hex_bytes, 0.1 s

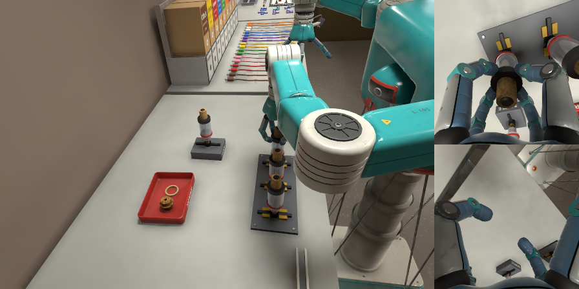R 251 374 896, 0 100 0, -20 0 -98, 48, tips 0 -31 111, 97 0 108, 0 31 111, -95 0 110. L 123 449 570, 0 100 0, 28 0 -96, 33, tips 0 23 122, 23 0 122, 0 -23 122, -23 0 122. Base. Camera 564, -6 63 78, 99 10 0

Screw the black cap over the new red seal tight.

8008008008008008009E38008008008008008008008008008008008008008008008007FB807DC5800800800800800800800800800800800800800800800
